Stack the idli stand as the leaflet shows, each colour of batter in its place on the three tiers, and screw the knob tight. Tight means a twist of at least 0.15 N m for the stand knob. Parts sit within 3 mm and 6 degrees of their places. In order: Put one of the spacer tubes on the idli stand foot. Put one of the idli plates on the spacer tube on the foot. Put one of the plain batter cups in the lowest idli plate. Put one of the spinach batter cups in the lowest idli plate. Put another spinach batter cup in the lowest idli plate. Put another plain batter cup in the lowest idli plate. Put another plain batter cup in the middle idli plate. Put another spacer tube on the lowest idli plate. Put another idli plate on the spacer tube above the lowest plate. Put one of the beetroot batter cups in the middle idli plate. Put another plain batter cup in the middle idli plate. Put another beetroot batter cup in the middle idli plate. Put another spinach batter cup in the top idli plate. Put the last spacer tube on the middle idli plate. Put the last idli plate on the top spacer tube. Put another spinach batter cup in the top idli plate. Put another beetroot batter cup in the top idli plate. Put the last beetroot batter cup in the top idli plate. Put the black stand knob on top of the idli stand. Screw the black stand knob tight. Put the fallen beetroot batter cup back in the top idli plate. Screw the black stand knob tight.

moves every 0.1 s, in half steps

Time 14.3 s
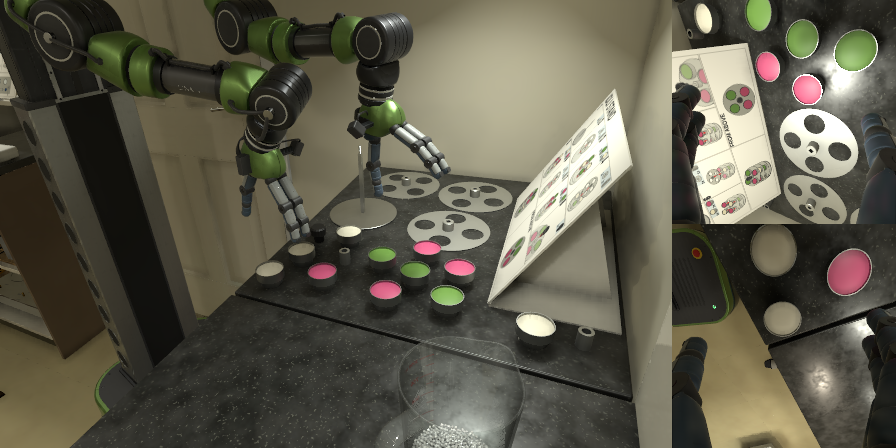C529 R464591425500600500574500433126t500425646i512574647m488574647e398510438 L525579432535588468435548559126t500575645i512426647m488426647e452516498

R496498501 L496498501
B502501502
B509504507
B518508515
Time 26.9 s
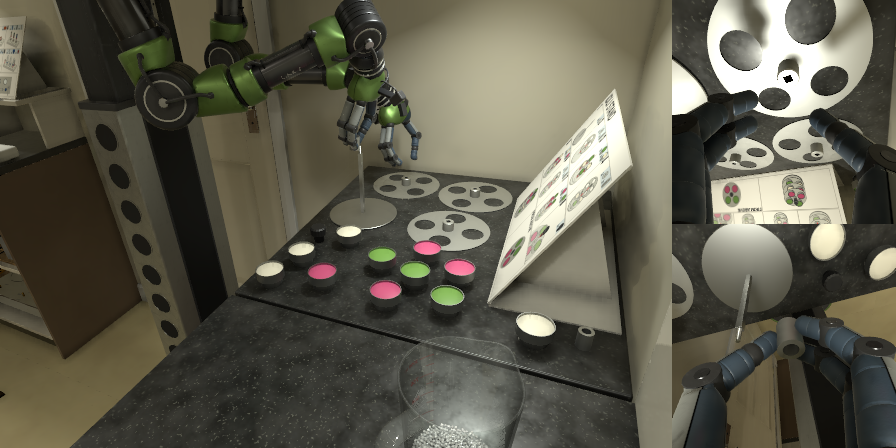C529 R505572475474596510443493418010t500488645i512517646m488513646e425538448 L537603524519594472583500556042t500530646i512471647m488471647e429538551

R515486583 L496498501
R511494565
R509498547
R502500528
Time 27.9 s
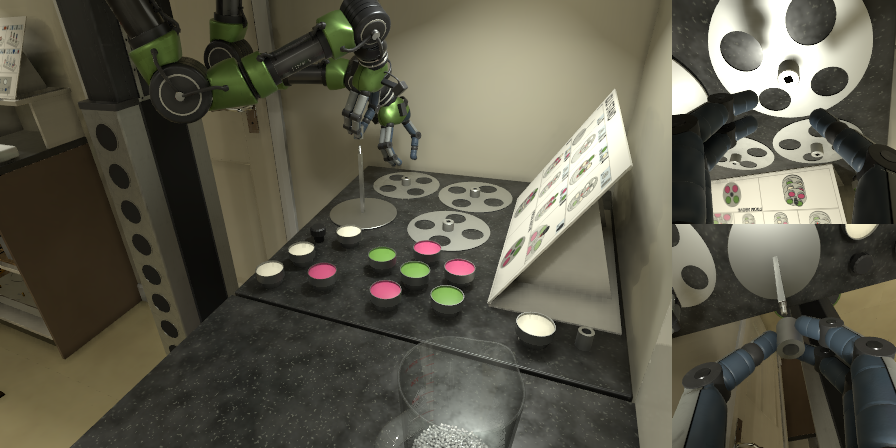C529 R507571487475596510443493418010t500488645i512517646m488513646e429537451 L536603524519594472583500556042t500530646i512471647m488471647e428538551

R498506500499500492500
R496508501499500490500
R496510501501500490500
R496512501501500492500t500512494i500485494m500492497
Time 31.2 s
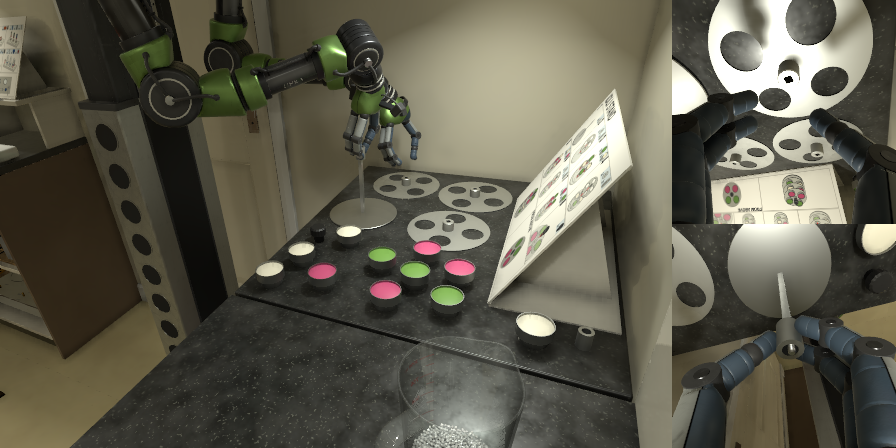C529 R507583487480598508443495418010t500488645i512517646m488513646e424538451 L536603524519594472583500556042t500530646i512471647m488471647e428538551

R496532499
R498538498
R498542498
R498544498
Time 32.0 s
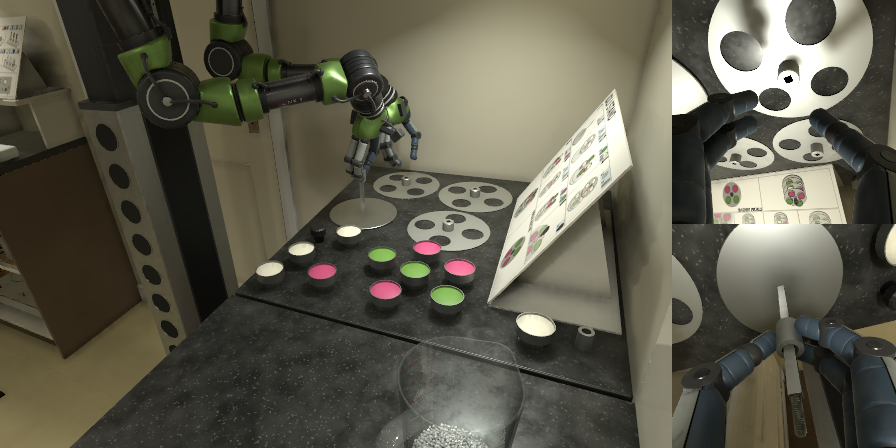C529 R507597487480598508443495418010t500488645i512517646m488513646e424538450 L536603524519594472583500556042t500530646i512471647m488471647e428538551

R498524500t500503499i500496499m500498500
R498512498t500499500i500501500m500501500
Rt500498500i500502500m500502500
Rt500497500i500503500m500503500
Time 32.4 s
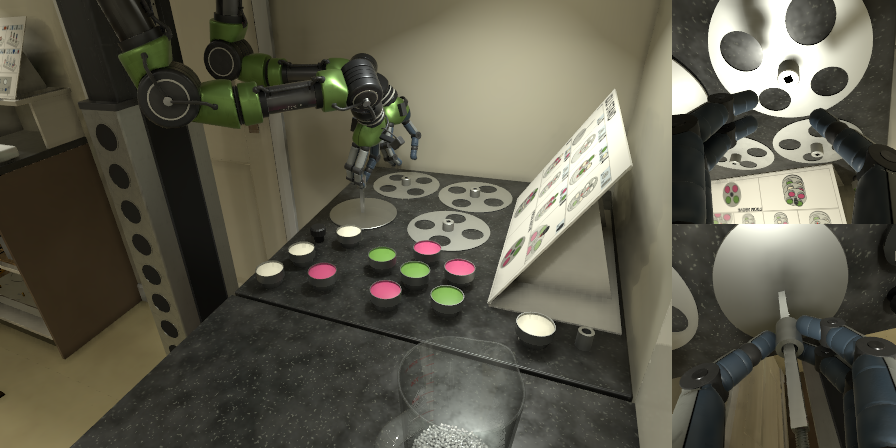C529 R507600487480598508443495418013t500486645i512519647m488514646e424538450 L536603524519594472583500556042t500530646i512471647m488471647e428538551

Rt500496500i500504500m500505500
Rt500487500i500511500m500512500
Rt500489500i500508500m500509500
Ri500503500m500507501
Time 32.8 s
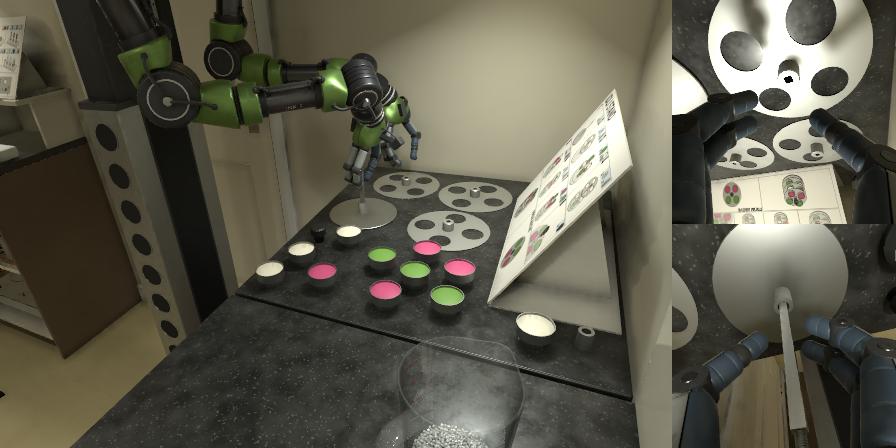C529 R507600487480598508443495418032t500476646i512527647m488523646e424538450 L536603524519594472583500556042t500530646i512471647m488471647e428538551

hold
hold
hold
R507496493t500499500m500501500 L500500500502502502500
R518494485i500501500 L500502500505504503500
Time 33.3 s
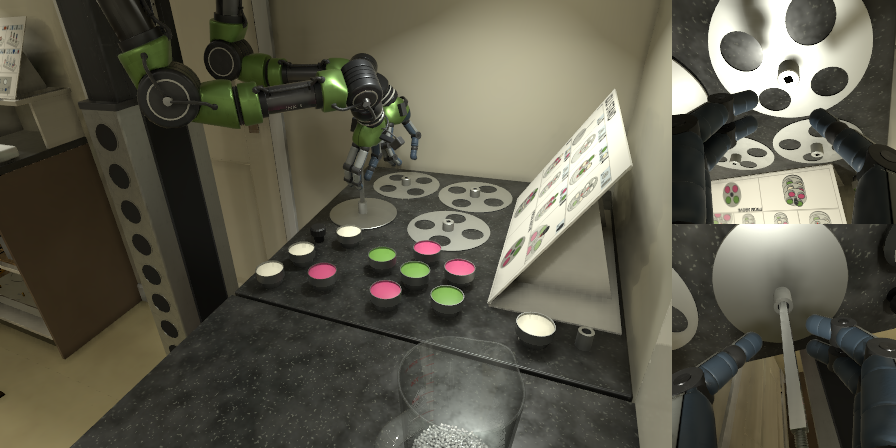C529 R507600487480598508443495418036t500473645i512526646m488526647e424538450 L536603524519594472583500556042t500530646i512471647m488471647e428538551

R533490475t500499500 L500504500507506505500
R542486466t500497500i500503500m500503500 L500506500511508507500
R542484452498498498500 L502508500513512506500
R532482439497494496500t500496500i500504500m500504500 L502508498515514508500
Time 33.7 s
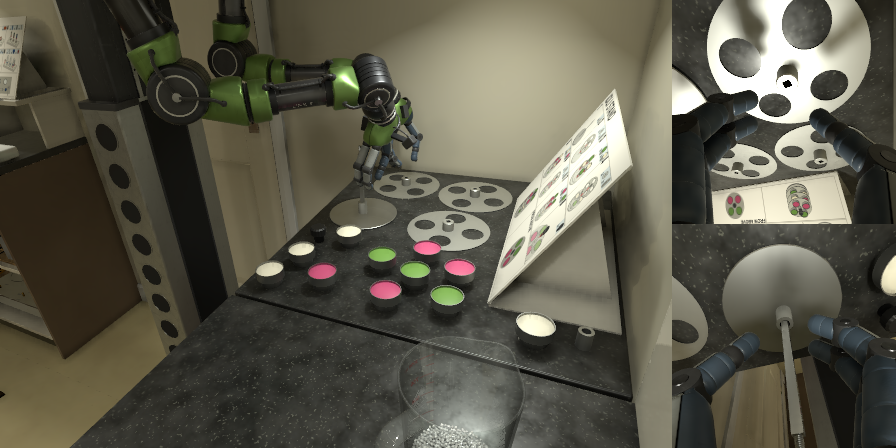C529 R514598482480598508443495418041t500470646i512528647m488528647e429537450 L537604524514596476585500552042t500530646i512471647m488471647e431539551

R500486423497488492500t500496500i500504500m500504500 L502510498515514508500
R466488412498482488500i500504500m500504500 L500508498517514508500
R437494410498478486500t500496500i500505500m500505500 L500508498517514508500
R423498412498474486500t500496500 L498506498517514508500
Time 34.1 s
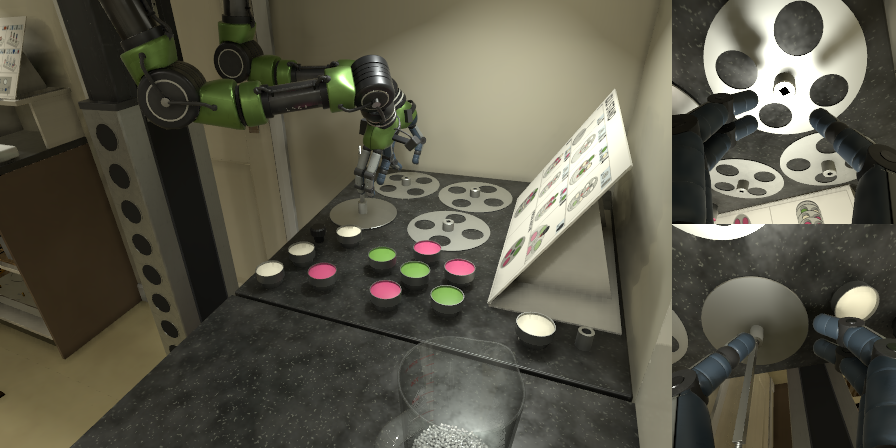C529 R512596468485599505450497414049t500466645i512532647m488533647e424538447 L537606524508598484589500545042t500530646i512471647m488471647e435540550

R414504417496472486500t500495500i500505500m500505500 L500508498517514508500
R408512422496472488500 L502510498517514508500
R401518427497472490500t500496500i500504500m500504500 L504512497517514508500
R397524429497472490500t500496500i500504500m500504500 L504514497515512508500
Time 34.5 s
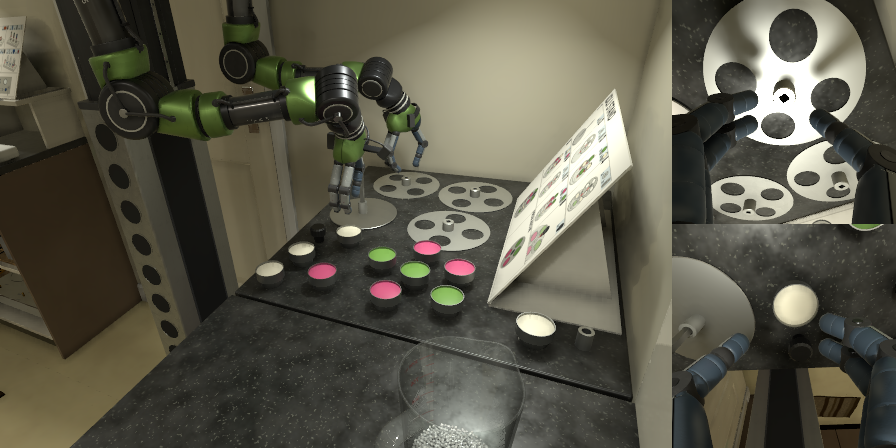C529 R497598455493600502464499407058t500462645i512537647m488537647e409541445 L537608524503600494593500537042t500530646i512471647m488471647e439540549

R398526433499472490500t500496500i500504500m500504500 L502522498513510504500
R403524439499474492500t500496500i500504500m500504500 L500528500508508503500
R414522445499476494500 L498532500
R427520454497480494500i500502500 L498530502
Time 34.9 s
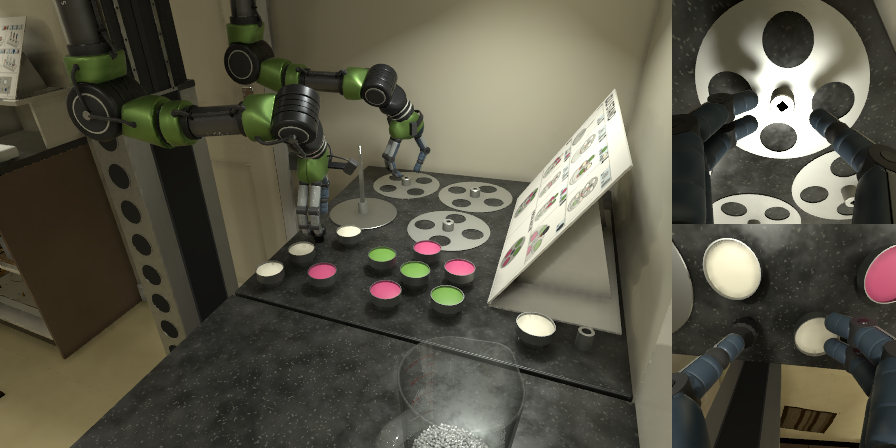C529 R481602444498600501478500402067t500457645i512541647m488541647e395541448 L538612524500600499595500533042t500530646i512471647m488471647e442541548

R444518463497484496500 L500528502
R460514473499488496500 L502522500
R478508485 L500514500
L500506500
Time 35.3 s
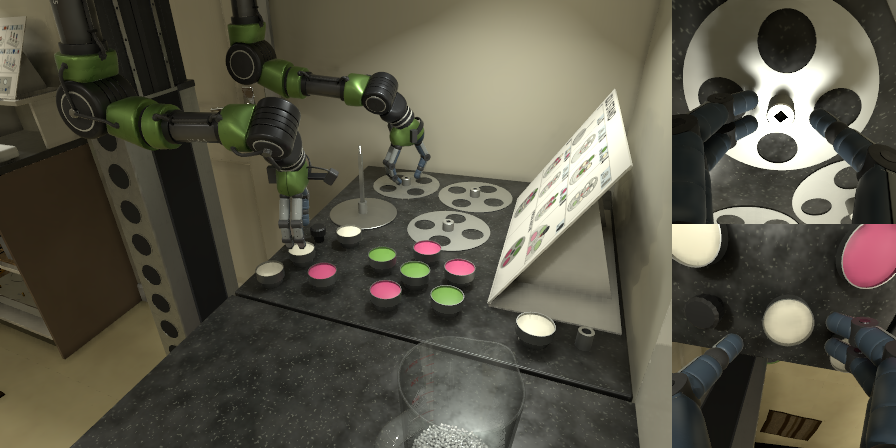C529 R474605439500600501486501401068t500457645i512542647m488542647e391540450 L538616524500600500595500532042t500530646i512471647m488471647e443541548

R494500499
hold
hold
hold
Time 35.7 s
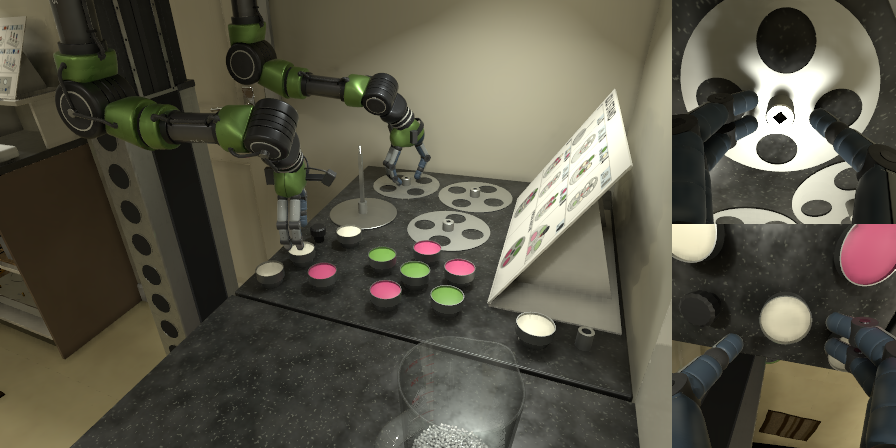C529 R473605439500600500486500401068t500457645i512542647m488542647e390540450 L538616524500600500595500532042t500530646i512471647m488471647e443541548

R498510500
R496522501498500500500 Lt500496500i500504500m500504500
R496532501 Lt500495500i500505500m500505500
R498536500 Lt500495500i500505500m500505500
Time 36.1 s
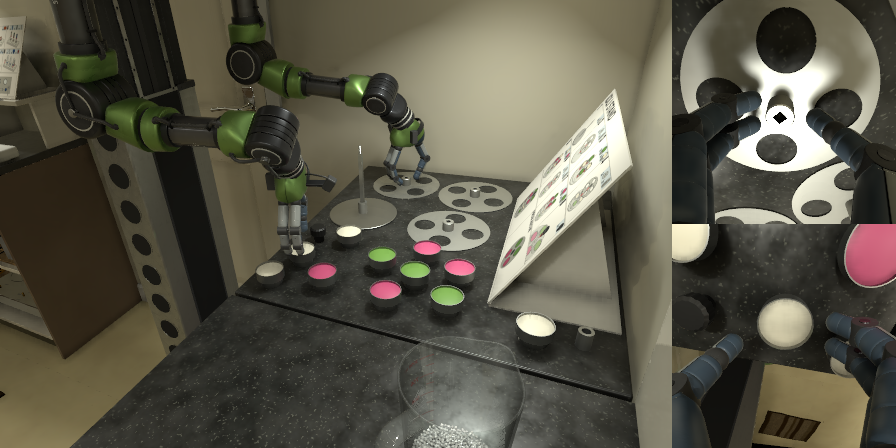C529 R473609439500600500486500401068t500457645i512542647m488542647e390540450 L538617524500600500595500532035t500526646i512474647m488474647e443541548

R498536500 Lt500495500i500505500m500505500
R498532500500500500500 Lt500495500i500505500m500505500
R496522501 Lt500495500i500505500m500505500
R498512500 Lt500495500i500505500m500505500
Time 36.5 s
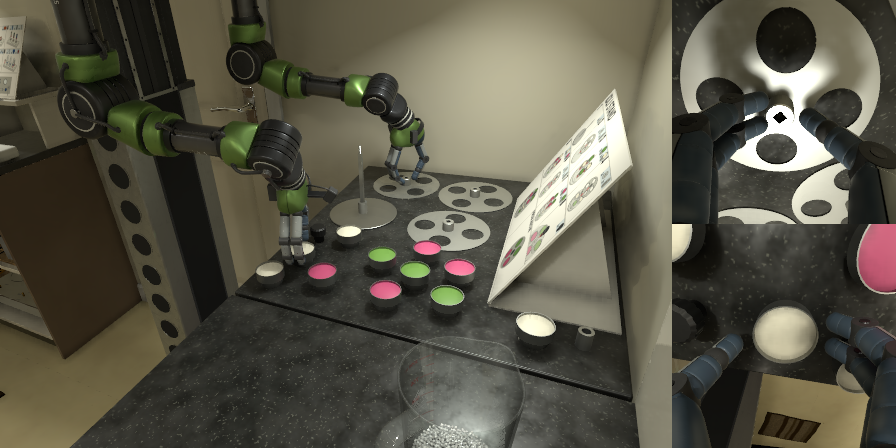C529 R473614439500600500486500401068t500457645i512542647m488542647e391540450 L538616524500600500595500532024t500521646i512480647m488480647e443541548

Lt500495500i500505500m500505500
Lt500495500i500505500m500505500
Lt500495500i500505500m500505500
Rt500505500i500495500m500495500 Lt500496499i500503499m500503499
Lt500489495i500509496m500509496
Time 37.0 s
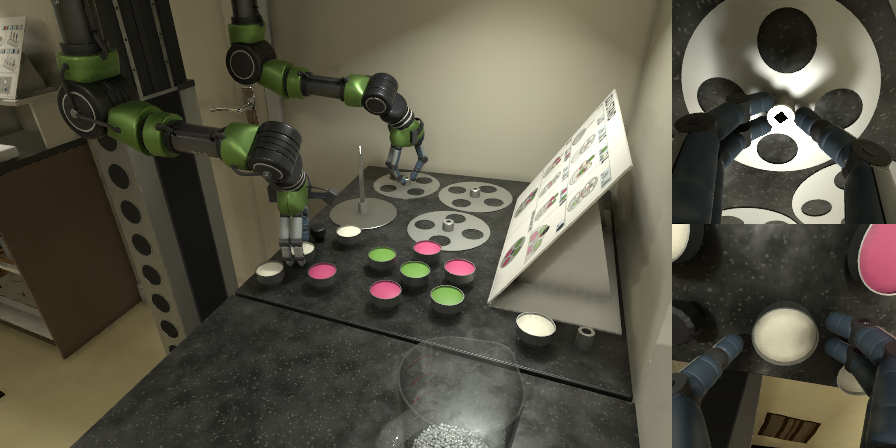C529 R473614439500600500486500401067t500457645i512541647m488541647e392540450 L538616524500600500595500532017t500517646i512483647m488483647e443541548

Rt500505500i500495500m500495500 Lt500481491i500515494m500514494
Rt500505500i500495500m500495500 Lt500480489i500516493m500516493
Rt500505500i500495500m500495500 Lt500480490i500517493
Rt500505500i500495500m500495500 Lm500516494
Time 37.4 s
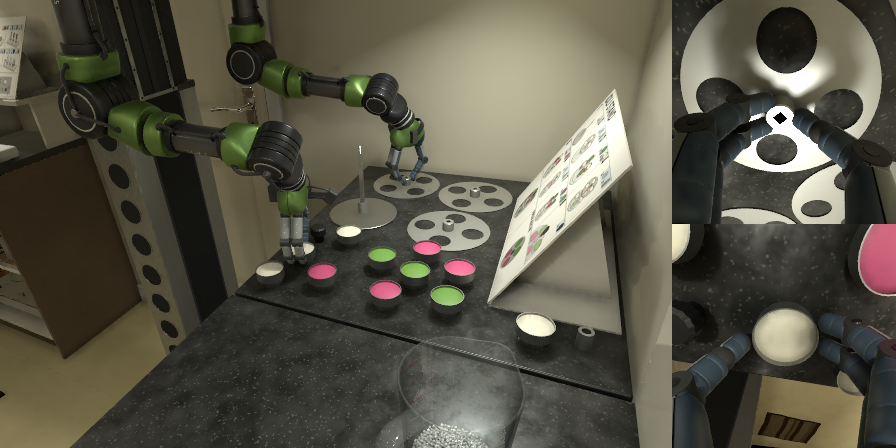C529 R473614439500600500486500401054t500464646i512535647m488535647e391540450 L538617524500600500595500532014t500515644i512484646m488484646e443541548

Rt500505500i500495500m500495500
Rt500505500i500495500m500495500
Rt500501500i500499500m500494500
Rm500499500
Rt500509498i500493499m500494499
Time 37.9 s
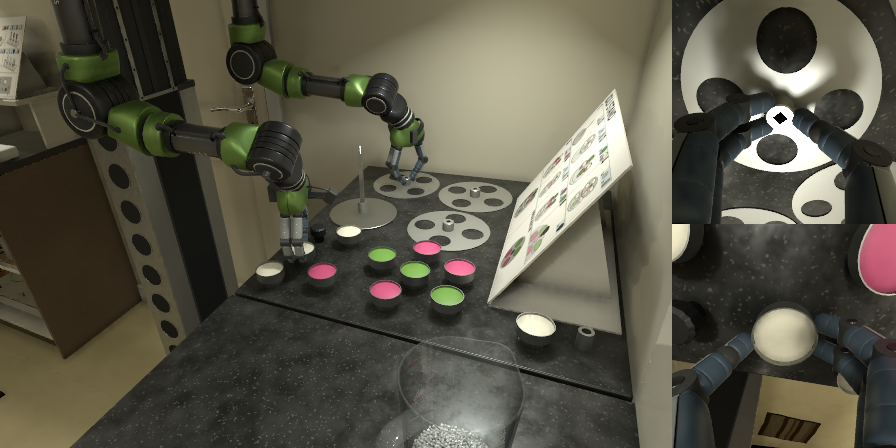C529 R473614439500600500486500401048t500467646i512533647m488530647e391540450 L538617524500600500595500532014t500515644i512484646m488484646e443541548

Rt500518495i500487497m500488497
Rt500524493i500482496m500483495
Rt500522493m500483495
Ri500481495m500482495
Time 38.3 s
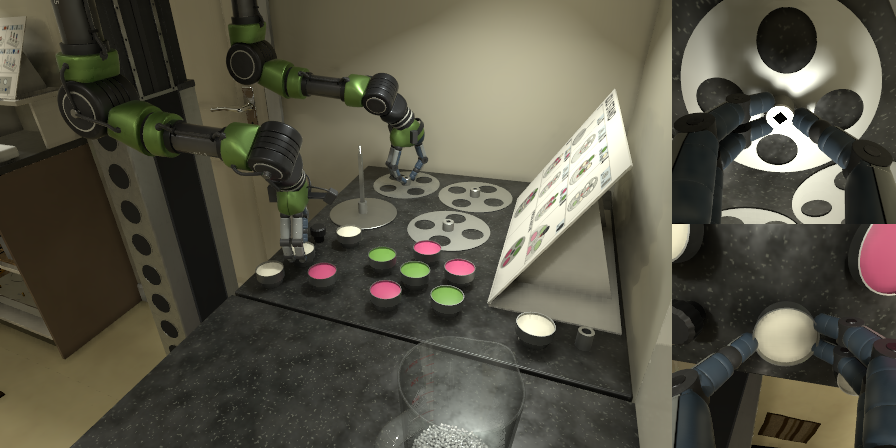C529 R473614439500600500486500401044t500470645i512532647m488530647e391540450 L538617524500600500595500532014t500515644i512484646m488484646e443541548

hold
hold
L496486499
L496468499
L493444495
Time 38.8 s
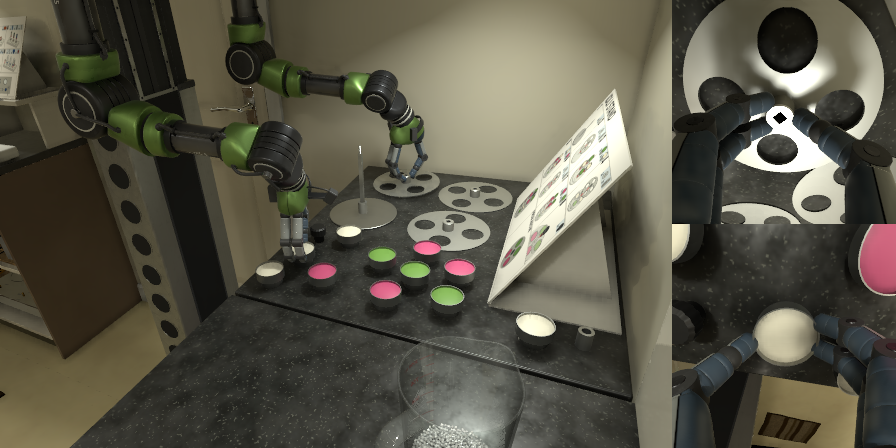C529 R473614439500600500486500401044t500470645i512532647m488530647e391540450 L538614524500600500595500533014t500515644i512484646m488484646e443541548

L493422493
L493400491500498502500
L493384491
L492374489t500482492m500517493
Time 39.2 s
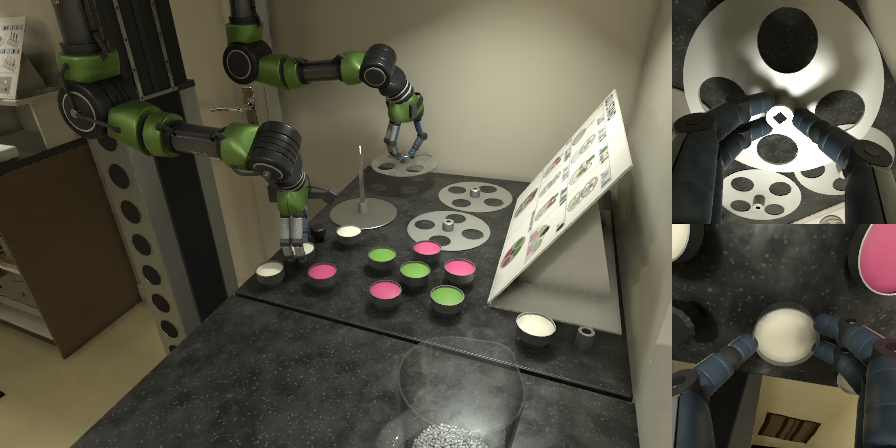C529 R473614439500600500486500401044t500470645i512532647m488530647e391540450 L537598522500600500594500533013t500515644i512484646m488484646e441540549

L488372489
L479376479
L467384464
L452404444
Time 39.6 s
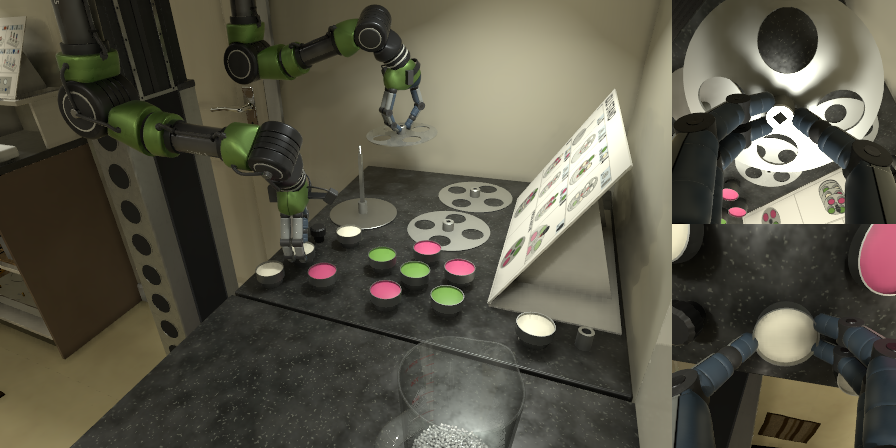C529 R473614439500600500486500401044t500470645i512532647m488530647e391540450 L534578518500600500594500533013t500515644i512484646m488484646e441541549

L438426428
L428456415
L423478408
L420496406
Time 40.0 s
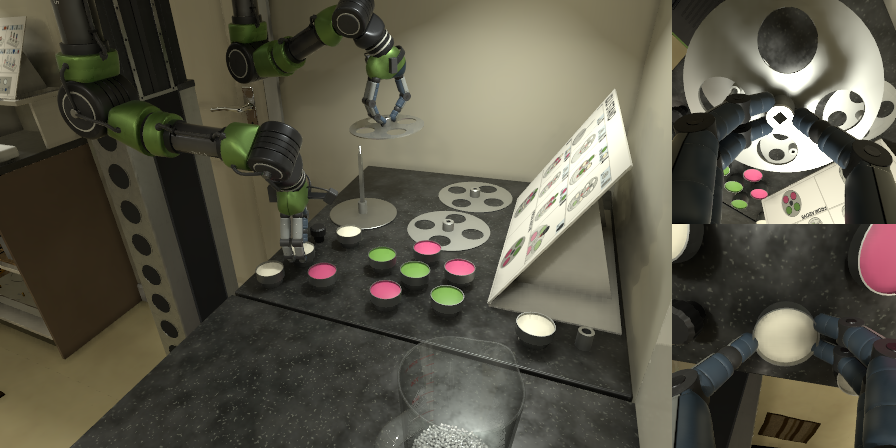C529 R473614439500600500486500401044t500470645i512532647m488530647e391540450 L522570504500600500594500533013t500515644i512484646m488484646e443541551

L421504408
L426506415
L433506424
L445504441
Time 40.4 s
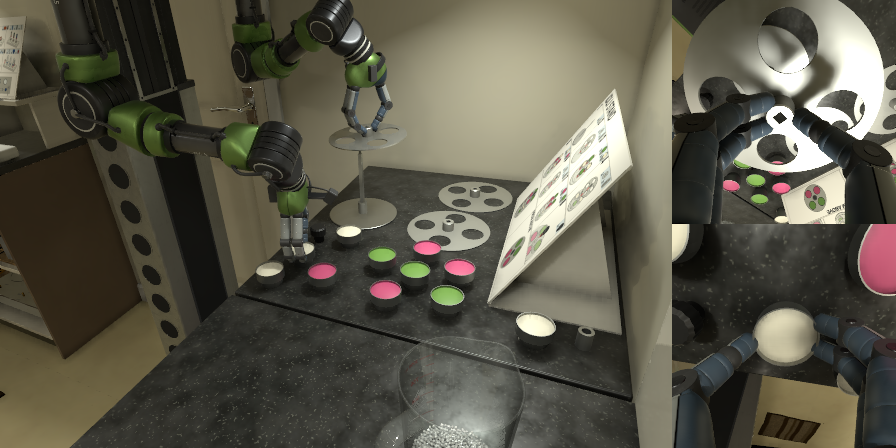C529 R473614438500600500486500401044t500470645i512532647m488530647e392540450 L511571490500600500594500533013t500515644i512484646m488484646e445541551

L458504457
hold
L488500489
hold
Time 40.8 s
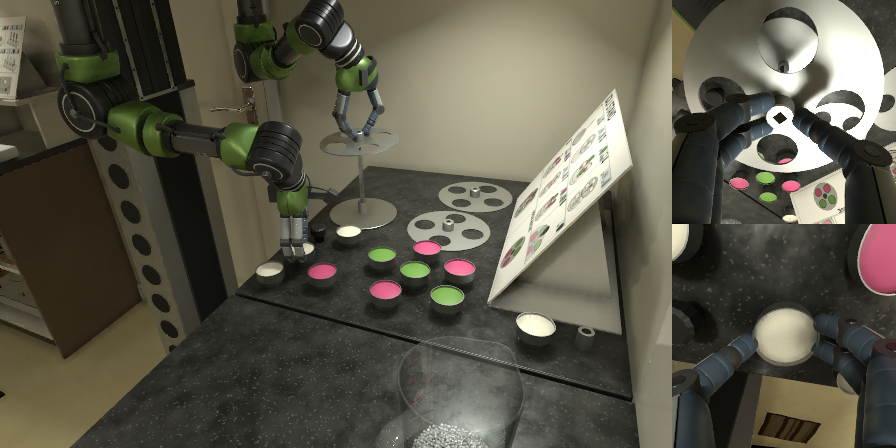C529 R473614438500600500486500401044t500470645i512532647m488530647e391540450 L507572486499600500594501533013t500515644i512484646m488484646e446541550

hold
hold
L498500502498498502500
L501502504497498505500
L503504506497498506500
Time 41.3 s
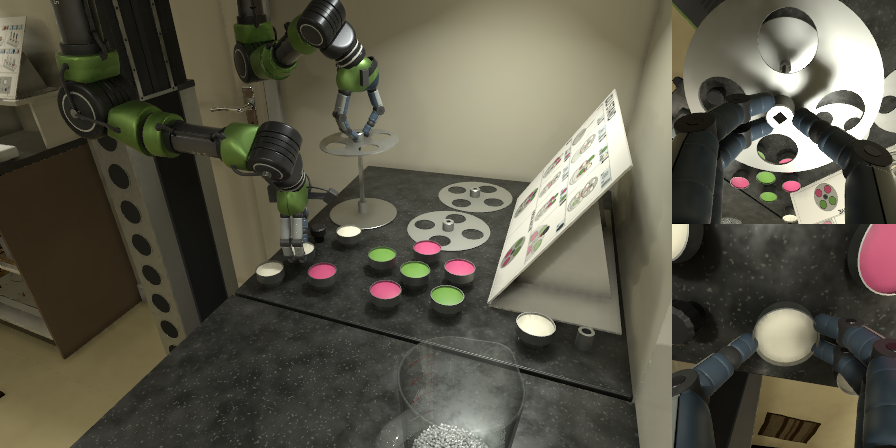C529 R473614438500600500486500401044t500470645i512532647m488530647e391540450 L507572486498600499594503534013t500515644i512484646m488484646e446541550

L503506506497500506500
L503508504
L500510502
L498514502
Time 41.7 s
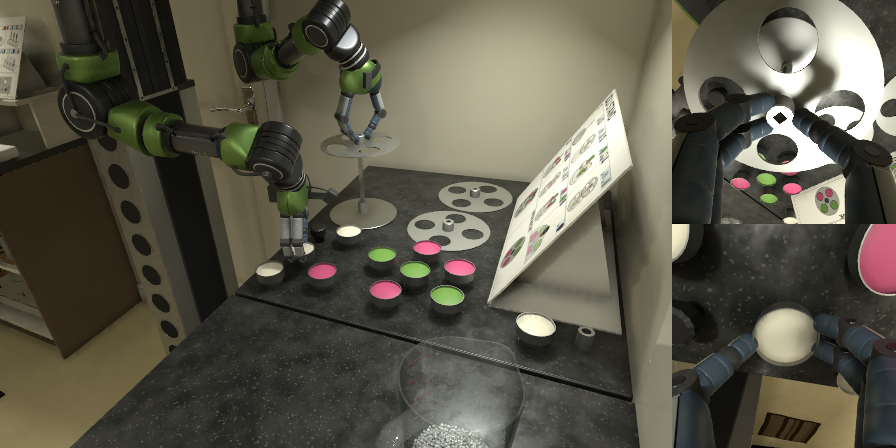C529 R473614438500600500486500401044t500470645i512532647m488530647e391540450 L508574487495600498594505534013t500515644i512484646m488484646e446541550

L498514500
L498516500
L498514500
L498510500
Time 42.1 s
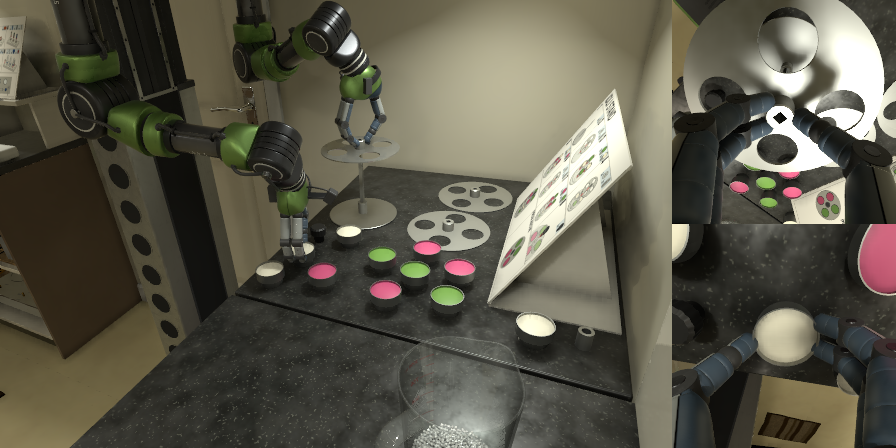C529 R473614438500600500486500401044t500470645i512532647m488530647e391540450 L508577487495600498594505534013t500515644i512484646m488484646e446541550

hold
L498500500
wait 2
L498500500
L498502500
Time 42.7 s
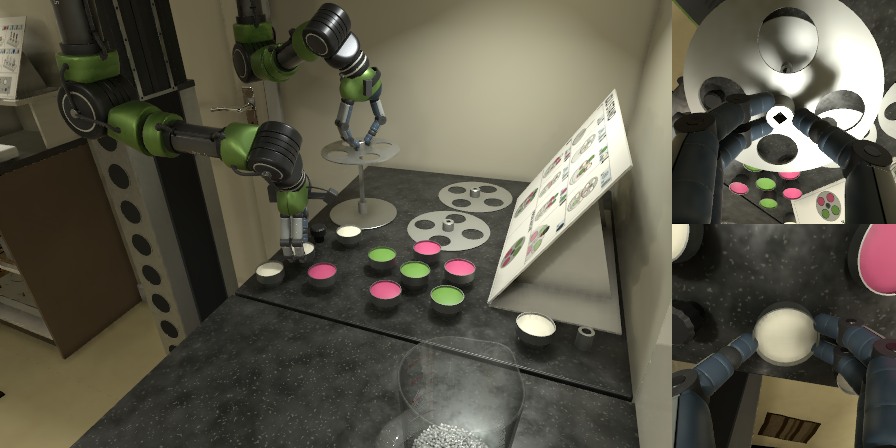C529 R473614438500600500486500401044t500470645i512532647m488530647e391540450 L508577487495600498594505534013t500515644i512484646m488484646e446541551

L498504500
L500506500
L500506500
L500506500
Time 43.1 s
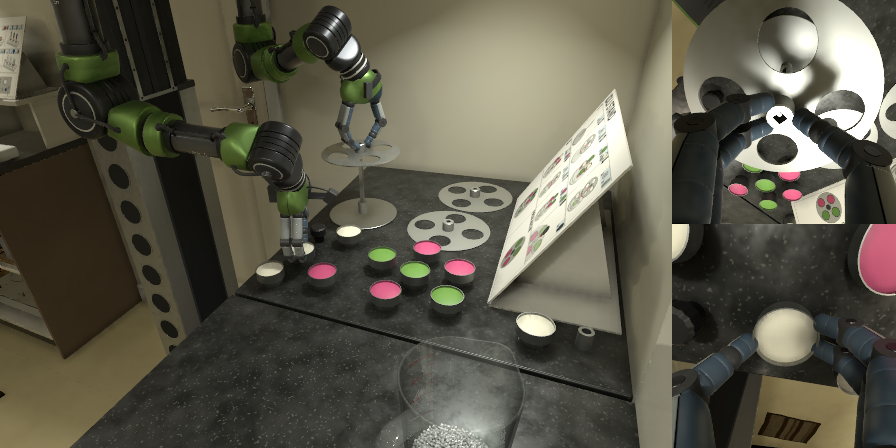C529 R473614438500600500486500401044t500470645i512532647m488530647e391540450 L508578486495600498594505534013t500515644i512484646m488484646e446541551

L498506500
L498508502
L498510502
L498512502
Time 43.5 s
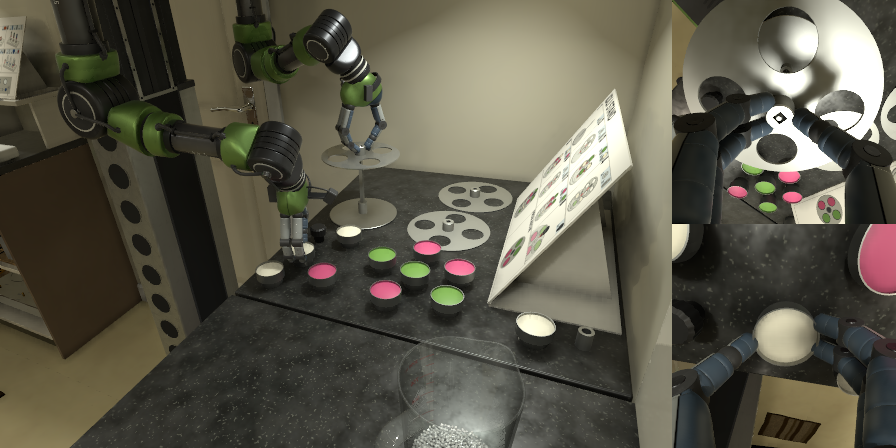C529 R473614439500600500486500401044t500470645i512532647m488530647e391540450 L508580486495600498594505534013t500515644i512484646m488484646e446541551

L498512500500498498500
Rt500520495m500481495 L498510500t500483493i500518493
L498506500
L498504500500500500500
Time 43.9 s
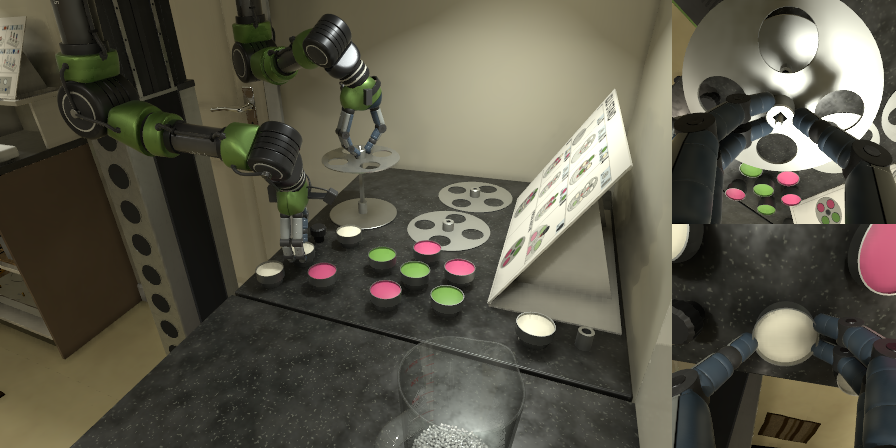C529 R473614439500600500486500401044t500469645i512531646m488529647e392540450 L508582486496600498594505535013t500515644i512484646m488485646e445541551

hold
hold
hold
L498508502
L498518502
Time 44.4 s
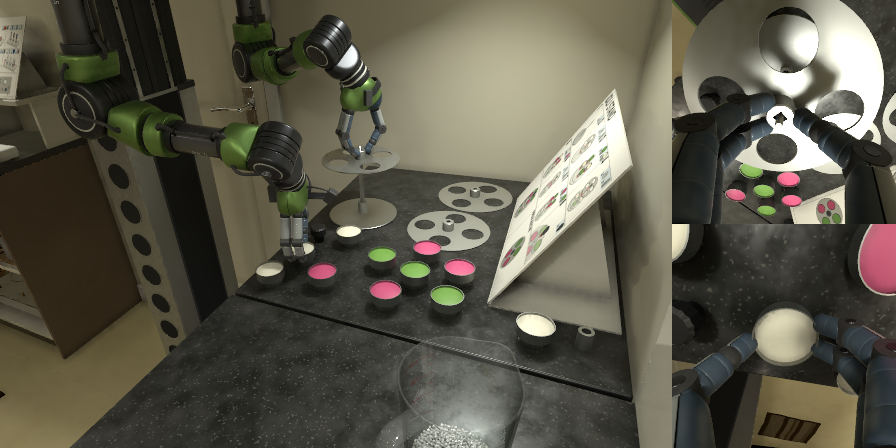C529 R473614438500600500486500401044t500469645i512531646m488529647e392540450 L508582486495600498594505534013t500515645i512484646m488485646e445541551

L500528502
L500534500
L500536500
L498538500
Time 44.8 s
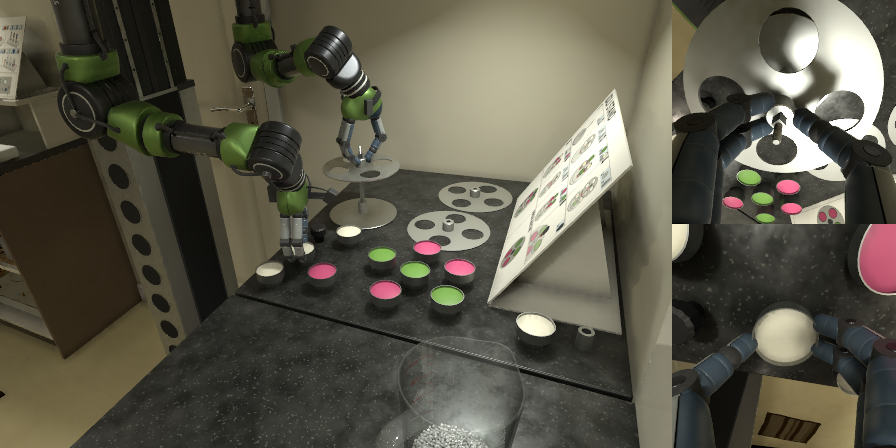C529 R473614438500600500486500401044t500469645i512531646m488529647e392540450 L508588486495600498594505535013t500515645i512484646m488485646e445541552

L498538502
L496536503
L496536503
L496536503
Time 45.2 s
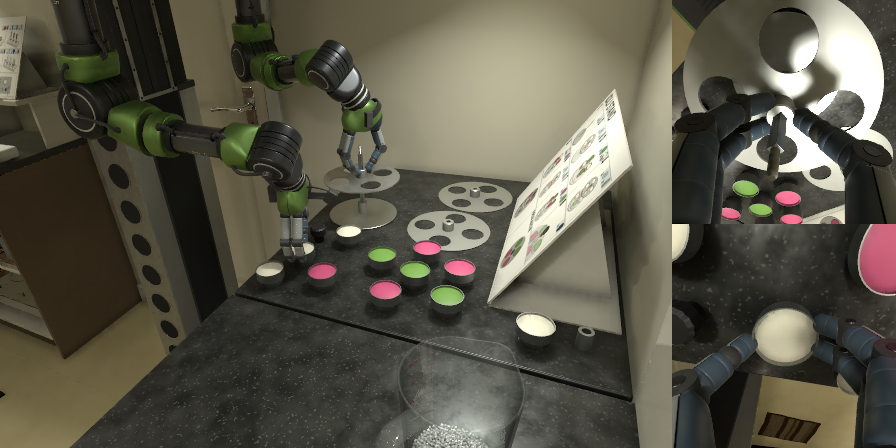C529 R473614438500600500486500401044t500469645i512531646m488529647e392540450 L508594486495600498594505534013t500515645i512484646m488485646e445541552

L496534503
L496530501t500487495i500513495m500513495
L498520500t500495499i500505499m500505499
Lt500501500i500499500m500499500
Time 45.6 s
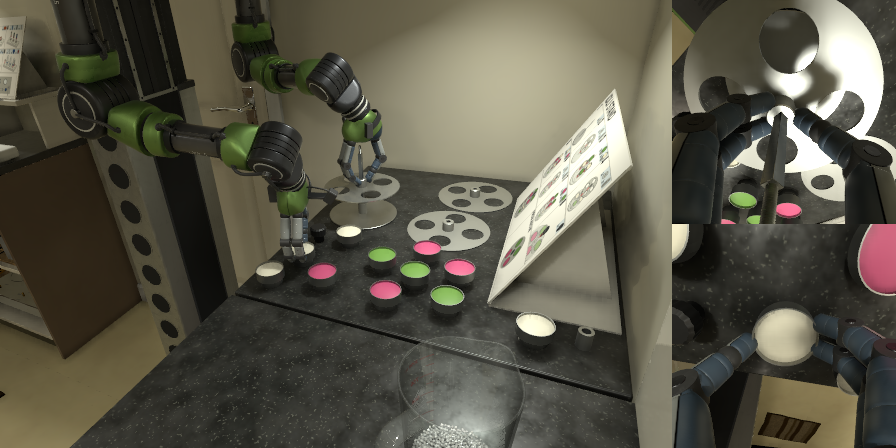C529 R473614438500600500486500401044t500469645i512531646m488529647e391540450 L507599486496600498594505535014t500516645i512484646m488485646e445541553

Lt500502500i500498500m500498500
Lt500503499i500497499m500497499
Lt500503499i500496499m500496499
Lt500510500i500490500m500490500
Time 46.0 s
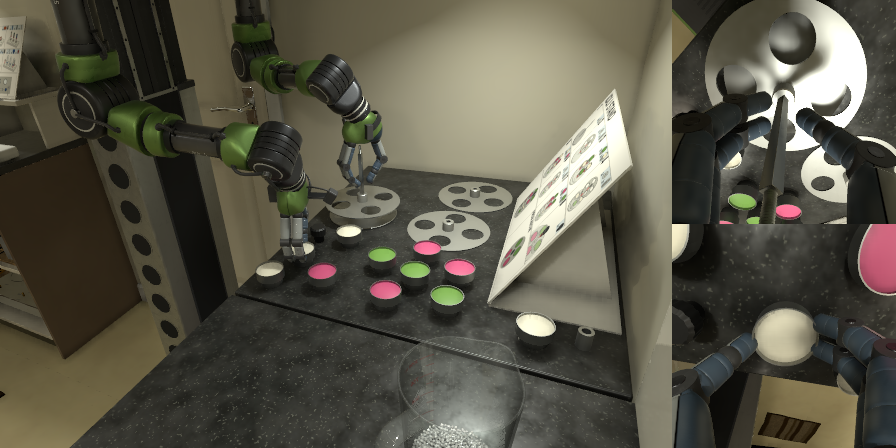C529 R473614438500600500486500401044t500469645i512531646m488529647e391540450 L508600486496600498594505535020t500519645i512481646m488482646e445541553

hold
Lt500508501
Lm500497500
hold
